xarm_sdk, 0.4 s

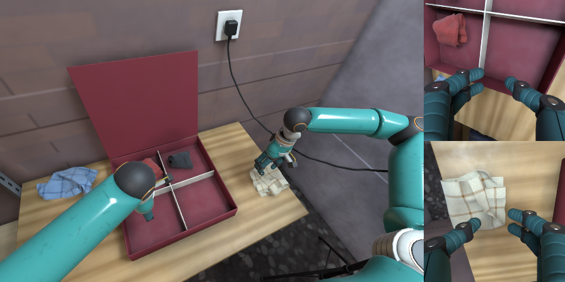R 474 -237 841, 1 7 -100, 16 98 7, 37, tips 0 -28 145, 12 26 147, -12 26 147. L 540 189 890, 31 0 -95, -95 -1 -31, 28, tips 0 23 145, 12 -22 147, -12 -22 147. Base. Camera 252 191 1447, 53 -39 -75, -51 -85 8
right.set_servo_cartesian([474.4, -236.6, 841.2, 175.9, 0.0, 170.7])
right.set_gripper_position(249)
right.move_thumb(0.0, -27.6, 145.4)
right.move_index(11.5, 26.4, 146.9)
right.move_middle(-11.5, 26.4, 146.7)
left.set_servo_cartesian([540.1, 189.4, 889.8, -161.8, -0.1, -89.3])
left.set_gripper_position(189)
left.move_thumb(0.0, 22.8, 145.3)
left.move_index(11.5, -22.3, 146.8)
left.move_middle(-11.5, -22.4, 146.9)
base.move(0.0, 0.0, 0.0)

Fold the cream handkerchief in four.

right.set_servo_cartesian([467.4, -288.8, 828.5, 161.5, 0.0, 171.6])
right.set_gripper_position(326)
right.move_thumb(0.0, -32.7, 145.4)
right.move_index(11.5, 32.7, 146.9)
right.move_middle(-11.5, 32.7, 146.8)
left.set_servo_cartesian([572.5, 227.8, 889.2, -160.6, -0.1, -88.4])
left.set_gripper_position(191)
left.move_thumb(0.0, 22.9, 145.3)
left.move_index(11.5, -22.2, 146.9)
left.move_middle(-11.5, -22.4, 147.0)
base.move(0.2, 0.0, 0.0)
